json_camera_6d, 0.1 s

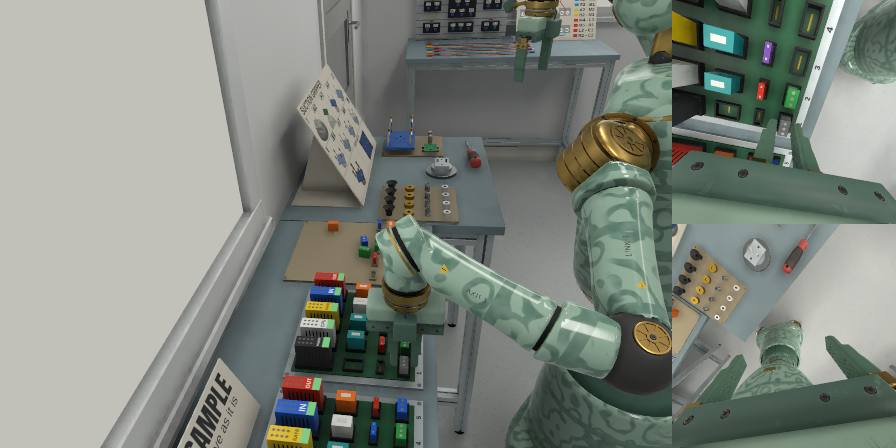R 457 -360 1125, 6 85 53, 70 -41 58, 110. L 108 210 760, 5 85 53, 99 3 -15, 21. Base. Camera 621, -6 -85 -53
{"right": {"position": [0.457, -0.360, 1.125], "rotation": [-0.708, -0.340, 0.620, 0.704, -0.410, 0.580], "gripper": 0.110}, "left": {"position": [0.108, 0.210, 0.760], "rotation": [0.146, -0.527, 0.837, 0.988, 0.032, -0.152], "gripper": 0.021}, "base": [0.000, 0.000, 0.000]}

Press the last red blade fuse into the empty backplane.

{"right": {"position": [0.457, -0.360, 1.125], "rotation": [-0.708, -0.340, 0.619, 0.704, -0.409, 0.580], "gripper": 0.110}, "left": {"position": [0.105, 0.184, 0.769], "rotation": [0.144, -0.533, 0.834, 0.988, 0.035, -0.149], "gripper": 0.021}, "base": [0.000, 0.000, 0.000]}
